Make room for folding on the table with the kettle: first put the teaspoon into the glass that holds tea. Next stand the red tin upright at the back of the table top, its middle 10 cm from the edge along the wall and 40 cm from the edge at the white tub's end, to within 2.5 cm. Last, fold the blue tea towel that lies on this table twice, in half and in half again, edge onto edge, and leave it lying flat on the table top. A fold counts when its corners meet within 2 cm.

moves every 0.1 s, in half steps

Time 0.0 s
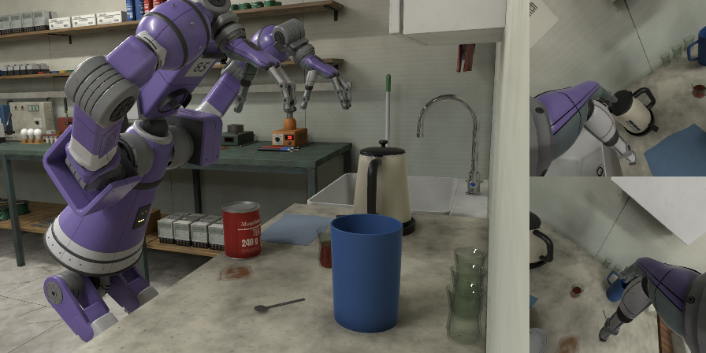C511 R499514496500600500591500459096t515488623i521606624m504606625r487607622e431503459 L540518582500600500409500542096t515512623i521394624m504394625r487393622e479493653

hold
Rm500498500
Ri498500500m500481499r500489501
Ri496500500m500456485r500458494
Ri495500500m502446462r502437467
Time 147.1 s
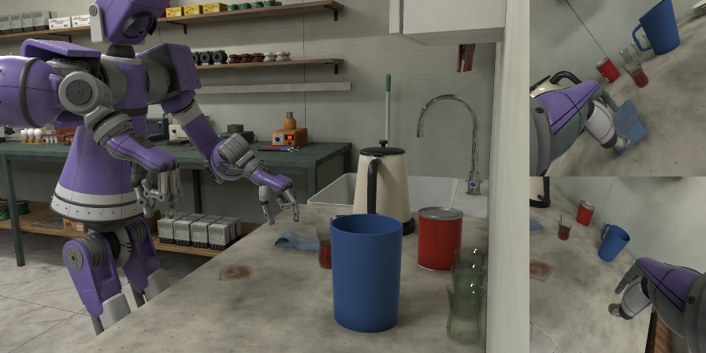C511 R454552446500600500598500478011t515528624i515565625m507543574r490540566e356498454 L509586545520598490413522545035t515488624i515419626m507456574r490460566e463566632

L497500499500476500500
L497500499500482500500
L499500498499490498500
hold
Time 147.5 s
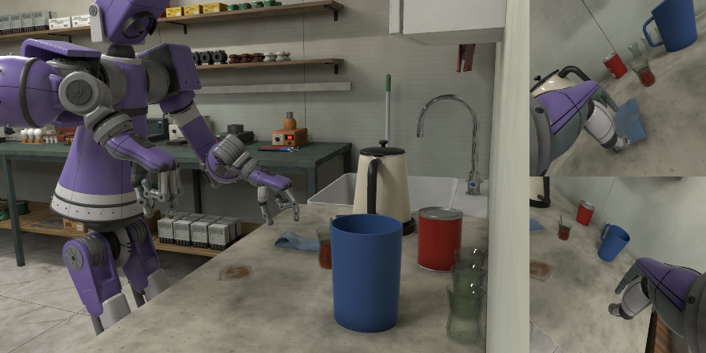C511 R454552446500600500598500478011t515528624i515565625m507543574r490540566e356498454 L508586545522597492408523532035t515488624i515419626m507456574r490460566e460568627

hold
hold
L499516498502500504500
L498532496503500505500
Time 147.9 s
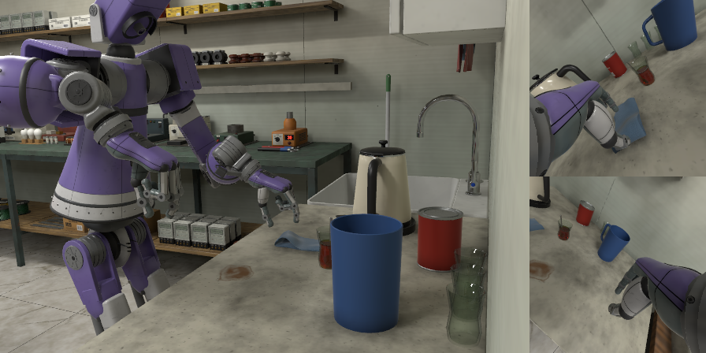C511 R454552446500600500598500478011t515528624i515565625m507543574r490540566e356498454 L508589544520598493408521532035t515488624i515419626m507456574r490460566e460569627

L498542496503500507500
L498542496503500507500e498500501
L501538497503500505500
L501532497502500504500
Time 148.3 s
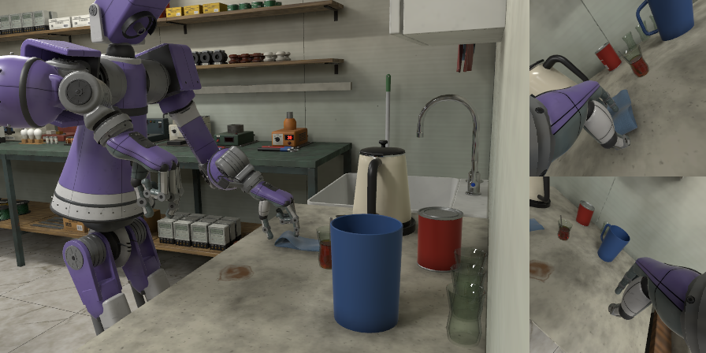C511 R454552446500600500598500478011t515528624i515565625m507543574r490540566e356497454 L508597544516599495407516533035t515488624i515419626m507456574r490460566e459569626

L499522498500500504500
hold
L500500500500500500500
hold
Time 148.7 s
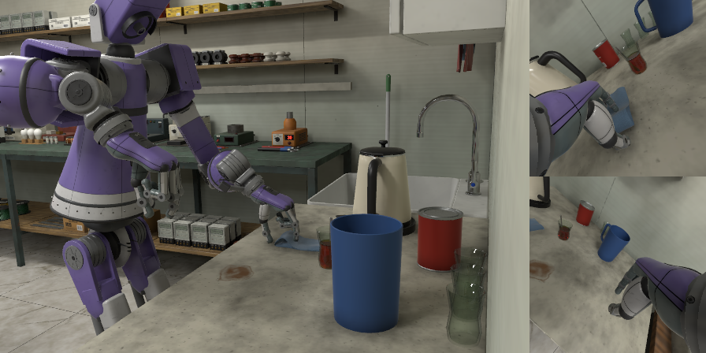C511 R454552446500600500598500478011t515528624i515565625m507543574r490540566e356497454 L508599544514599495407515533035t515488624i515419626m507456574r490460566e459569626

Lt500496500i500503500
L501500502499500498500t500490500i500508500
L501500502497500495500t500487500i500512500
L499500503497500493500t500489500i500512500
